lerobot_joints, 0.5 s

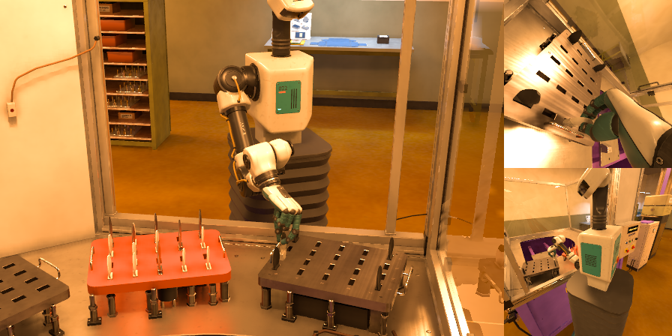R joints 30 -4 102 8 -92 -43, 567 -188 153, 21 -23 -95, 75 66 1, 1, tips 15 39 124, 23 55 125, 7 54 126, -10 43 55, -22 42 51. Torso joints 460. Base. Camera 1911 -667 879, -90 26 -35, 28 96 0
{"j1.pos": 29.9, "j2.pos": -4.0, "j3.pos": 101.5, "j4.pos": 8.3, "j5.pos": -92.0, "j6.pos": -43.0, "grip.pos": 1, "thumb_x.pos": 14.9, "thumb_y.pos": 39.1, "thumb_z.pos": 124.5, "index_x.pos": 22.9, "index_y.pos": 55.4, "index_z.pos": 125.3, "middle_x.pos": 7.2, "middle_y.pos": 54.1, "middle_z.pos": 126.0, "ring_x.pos": -9.8, "ring_y.pos": 42.9, "ring_z.pos": 55.5, "little_x.pos": -21.7, "little_y.pos": 41.7, "little_z.pos": 50.7, "t1.pos": 460.2, "forward.pos": 0.0, "left.pos": 0.0, "turn_left.pos": 0.0}

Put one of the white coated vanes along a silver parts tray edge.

{"j1.pos": 28.7, "j2.pos": -4.0, "j3.pos": 100.9, "j4.pos": 8.4, "j5.pos": -90.2, "j6.pos": -43.4, "grip.pos": 0, "thumb_x.pos": 14.2, "thumb_y.pos": 53.1, "thumb_z.pos": 119.5, "index_x.pos": 21.9, "index_y.pos": 49.7, "index_z.pos": 123.2, "middle_x.pos": 5.3, "middle_y.pos": 46.3, "middle_z.pos": 121.8, "ring_x.pos": -9.9, "ring_y.pos": 43.2, "ring_z.pos": 55.1, "little_x.pos": -21.0, "little_y.pos": 41.0, "little_z.pos": 51.2, "t1.pos": 460.2, "forward.pos": 0.0, "left.pos": 0.0, "turn_left.pos": 0.0}
